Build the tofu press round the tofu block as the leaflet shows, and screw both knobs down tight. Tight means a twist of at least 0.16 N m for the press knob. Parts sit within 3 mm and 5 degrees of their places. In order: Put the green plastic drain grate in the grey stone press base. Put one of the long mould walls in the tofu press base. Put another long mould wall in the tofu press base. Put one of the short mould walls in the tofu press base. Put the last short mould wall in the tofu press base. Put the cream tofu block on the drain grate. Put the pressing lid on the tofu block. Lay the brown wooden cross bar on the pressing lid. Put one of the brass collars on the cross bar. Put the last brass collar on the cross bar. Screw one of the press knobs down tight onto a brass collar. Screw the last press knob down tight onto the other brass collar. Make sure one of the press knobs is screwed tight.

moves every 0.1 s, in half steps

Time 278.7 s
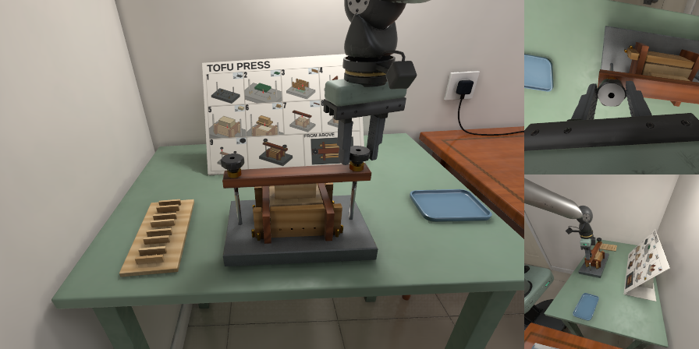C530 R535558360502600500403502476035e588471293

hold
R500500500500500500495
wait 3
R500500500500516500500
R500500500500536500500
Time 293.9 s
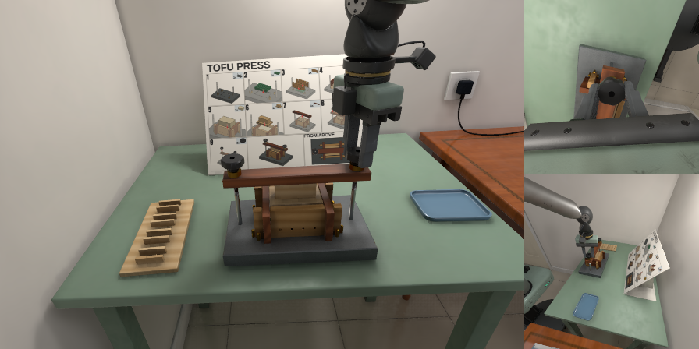C530 R536558360499600501530501404035e581470288

hold
hold
hold
hold
R500500500500500500490
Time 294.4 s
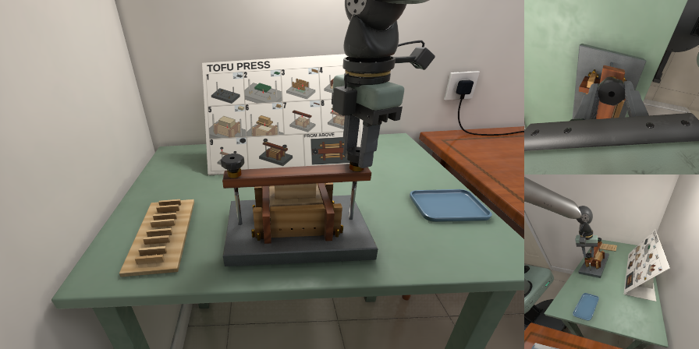C530 R536558360499600501532501405035e581470288

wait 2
R498500500
R498500500500502500500
hold
R500500500500504500500
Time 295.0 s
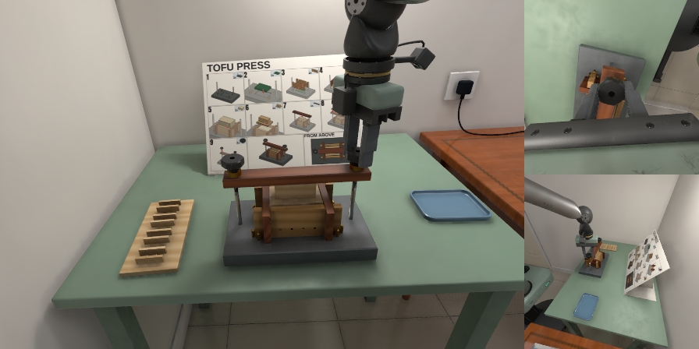C530 R536558360499600501532501405034e581470288

hold
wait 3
R498500500500502500500
hold
R498500500500504500500
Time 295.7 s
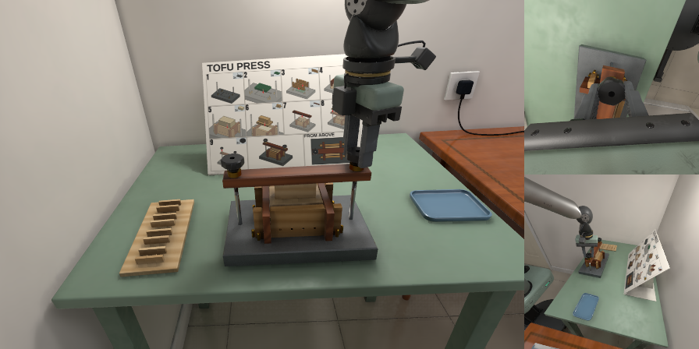C530 R536558360499600501530501405034e581470288

hold
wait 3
R500500500500502500500
hold
R500500500500504500500
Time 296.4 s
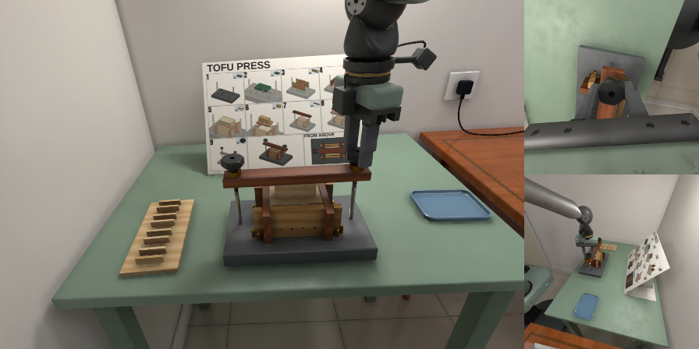C530 R536558360499600501528501404034e581470288

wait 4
R500500500500502500500
hold
R500500500500504500500
hold
